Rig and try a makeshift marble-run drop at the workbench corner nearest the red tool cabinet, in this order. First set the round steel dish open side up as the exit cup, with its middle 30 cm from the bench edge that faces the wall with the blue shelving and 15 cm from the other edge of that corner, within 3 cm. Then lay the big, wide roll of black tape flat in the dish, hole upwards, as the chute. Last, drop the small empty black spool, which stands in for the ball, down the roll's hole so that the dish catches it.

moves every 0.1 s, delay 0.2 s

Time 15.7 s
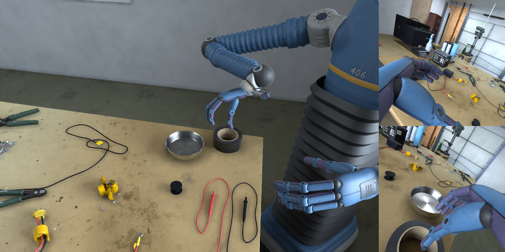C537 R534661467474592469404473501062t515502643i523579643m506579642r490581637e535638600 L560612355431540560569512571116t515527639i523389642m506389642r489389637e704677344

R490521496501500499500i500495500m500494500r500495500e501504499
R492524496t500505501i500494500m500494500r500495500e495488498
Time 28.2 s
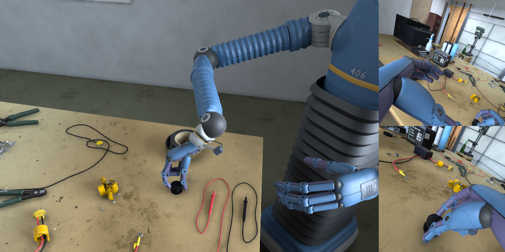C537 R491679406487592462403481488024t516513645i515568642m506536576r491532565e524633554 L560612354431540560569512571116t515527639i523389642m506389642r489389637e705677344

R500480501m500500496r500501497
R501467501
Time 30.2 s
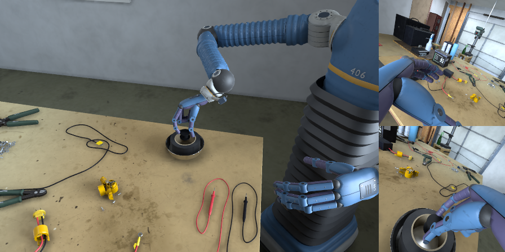C537 R499663456480591465402481505025t515512645i515567642m507538567r491536558e530622598 L560613355431540561569512571116t515527639i523389642m506389642r489389637e704677344

hold
hold
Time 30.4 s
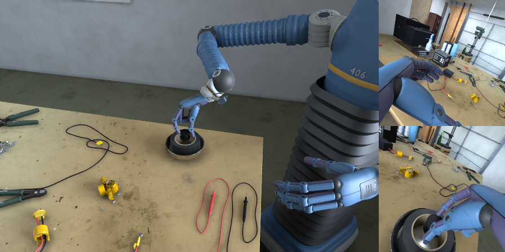C537 R499663456480591465402481505026t516512644i515567642m507538567r491536558e530622598 L560612355431540560569512571116t515527639i523389642m506389642r489389637e704677344

R501498500t499512500i500492498m500499499
Rt499511500i500494499
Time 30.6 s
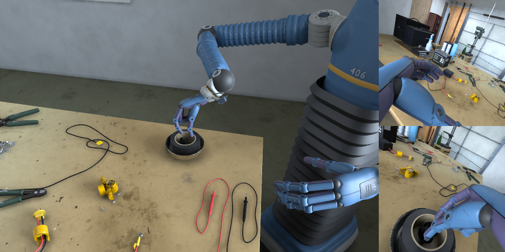C537 R499663456480591465402481505012t517520645i516555639m507538567r491536558e530622598 L560612355431540560569512571116t515527639i523389642m506389642r489389637e704677344

Rt498499499i499507504m500496514r500496513
Rt498499499i499506504
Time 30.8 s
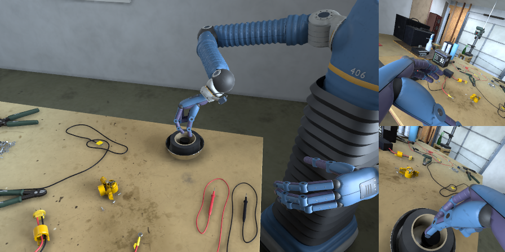C537 R499663456480591465402481505006t517524645i516551638m507539566r491536558e530622598 L560612355431540560569512571116t515527639i523389642m506389642r489389637e704677344

Rt498502499i499502503r500498509
hold
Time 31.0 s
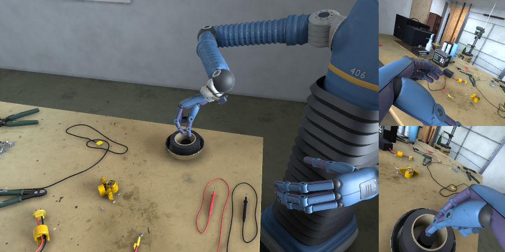C537 R499663456480591465402481505007t517524645i516555641m506535573r491532566e530622598 L560612355431540560569512571116t515527639i523389642m506389642r489389637e704677344

Rt498505500i500495500
Rt498505500i500494500
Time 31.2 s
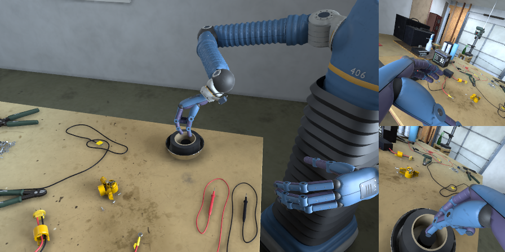C537 R499663456480591465402481505005t517525644i515556642m506535578r491532571e530622598 L560612355431540560569512571116t515527639i523389642m506389642r489389637e704677344

Ri500494500
Rt499504499i500494500
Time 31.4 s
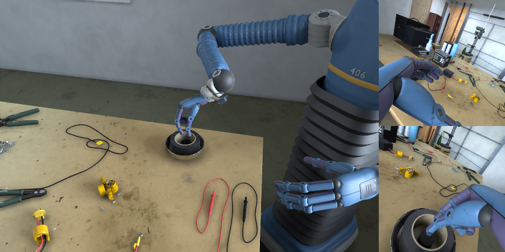C537 R499663456480591465402481505002t517527644i515553642m506535578r491532571e530622598 L560612355431540560569512571116t515527639i523389642m506389642r489389637e704677344

Ri500495500m500499503
Rt499501499i500504500m500500503
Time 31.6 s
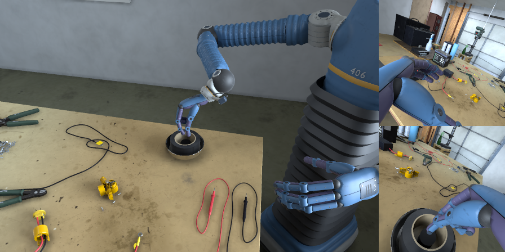C537 R499663456480591465402481505000t517529645i515549643m506535578r491532571e530622598 L560612355431540560569512571116t515527639i523389642m506389642r489389637e704677344

R501491501t499496499i500510499m500499502
R501481502t498492499i499512499
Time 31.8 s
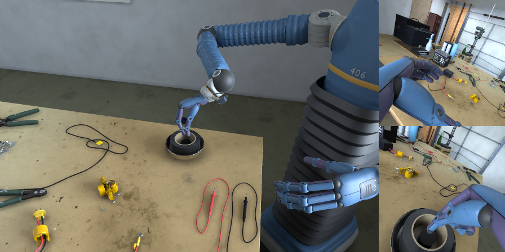C537 R499663456480591465402481505000t517531644i515546643m506535579r491532571e530622598 L560612355431540560569512571116t515527639i523389642m506389642r489389637e704677344

R504468507t498488499i499512500
R508459513t499486499i500511500
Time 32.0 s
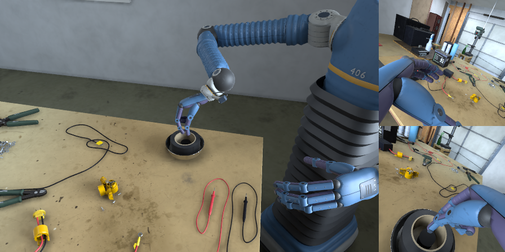C537 R499661456480591465402481505000t517531644i515553642m506535580r491532571e530622598 L560612355431540560569512571116t515527639i523389642m506389642r489389637e704677344

R512453520t498485499i500511501m500500502
R514453525t498484498i500510500
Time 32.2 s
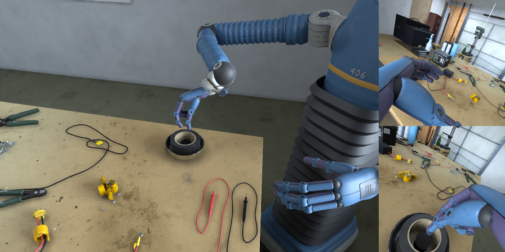C537 R500654458480591465402481505007t517526644i515561642m506534580r491532571e529620599 L559613355431540560569512571116t515527639i523389642m506389642r489389637e704677344

R515454527t499484497i500510500
R515457526t499484497i500510500
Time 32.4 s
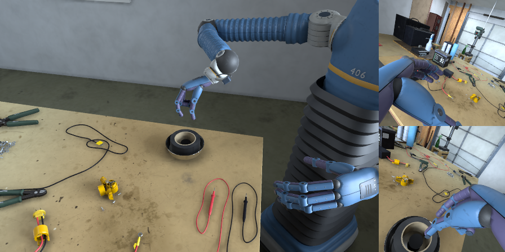C537 R502644463480591465402481505017t517519644i515568642m506533581r491532571e530616602 L560612355431540560569512571116t515527639i523389642m506389642r489389637e704677344

R512466520t499484497i500510500m500501500
R508477514t498484496i500511500
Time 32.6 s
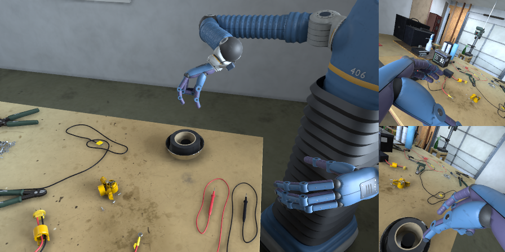C537 R505635468480591464402481505026t517513644i515575642m506534582r491532571e532611607 L560612355431540560569512571116t515527639i523389642m506389642r489389637e704677344

R504487507t498484496i500511500
Rt499485499i500511500
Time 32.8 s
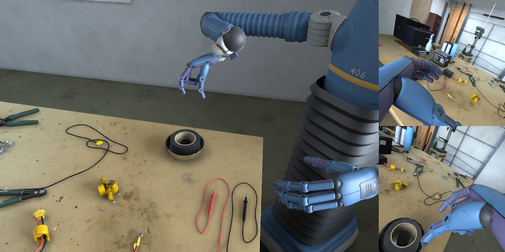C537 R508628472480591464402481505038t517505644i515582642m506534582r491532571e533608611 L560612355431540560569512571116t515527639i523389642m506389642r489389637e704677344

R501498500t499485498i500510500m500500499
Rt500494500i500507500
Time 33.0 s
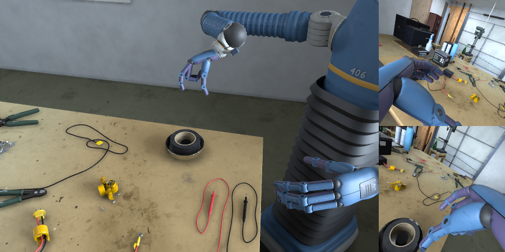C537 R508627473480591465402481505050t516497642i515590642m506534582r491532571e534607612 L560612355431540560569512571116t515527639i523389642m506389642r489389637e704677344

Rt499494499i500504500
R501498501
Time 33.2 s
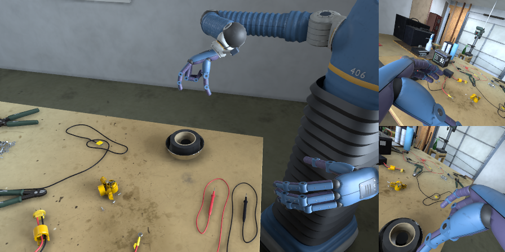C537 R508627473480591465402481505063t515487641i515596642m506534581r491532571e534607612 L559612355431540560569512571116t515527639i523389642m506389642r489389637e704677344

Rt500497500
hold
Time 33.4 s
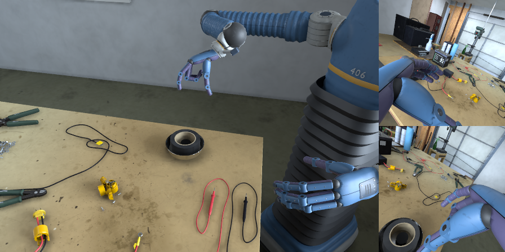C537 R508627473480591465402481505066t515485642i515599642m506534581r491532571e534607612 L559612355431540560569512571116t515527639i523389642m506389642r489389637e704677344

Rt500499499
hold
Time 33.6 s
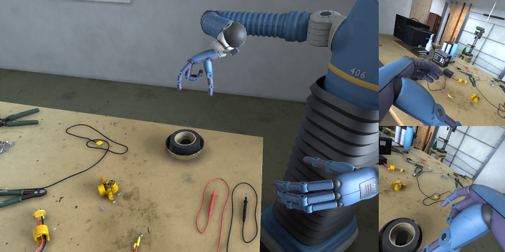C537 R508627473480591465402481505068t515484642i515599642m506534581r491532571e534607612 L560612355431540560569512571116t515527639i523389642m506389642r489389637e704677344

hold
hold
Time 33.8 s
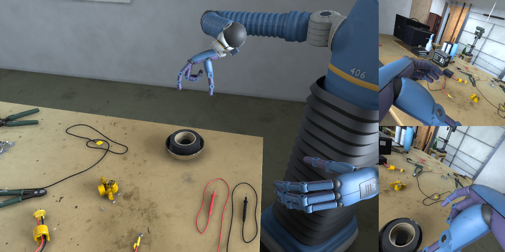C537 R508627473480591465402481505068t515484641i515599642m506534581r491532571e534607612 L560612355431540560569512571116t515527639i523389642m506389642r489389637e704677344

hold
hold
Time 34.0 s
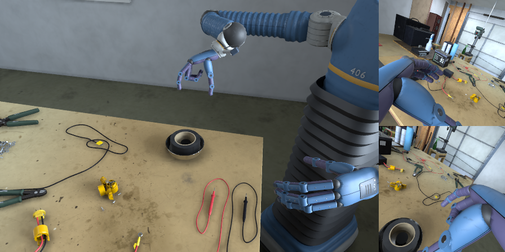C537 R508627473480591465402481505068t515484641i515599642m506534581r491532571e534607612 L560612355431540560569512571116t515527639i523389642m506389642r489389637e704677344

hold
hold
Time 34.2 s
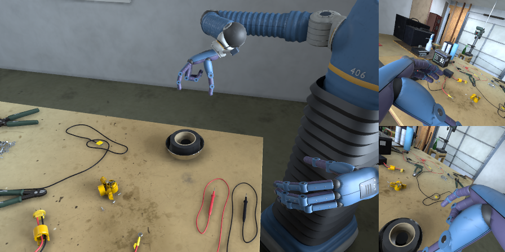C537 R508627473480591465402481505068t515483641i515599642m506534581r491532571e534607612 L560612355431540560569512571116t515527639i523389642m506389642r489389637e704677344

hold
hold
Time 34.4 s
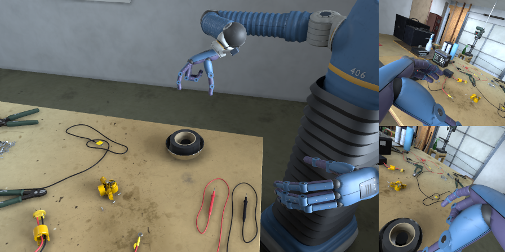C537 R508627473480591465402481505068t515483641i515599642m506534581r491532571e534607612 L560612355431540560569512571116t515527639i523389642m506389642r489389637e704677344

done
